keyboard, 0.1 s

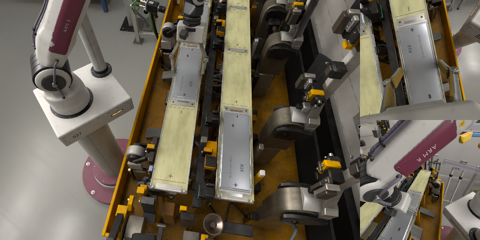R 37 690 663, -4 95 -32, -99 0 14, 108. Camera 1014, 1 85 52, 100 -1 0

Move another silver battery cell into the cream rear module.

> x28
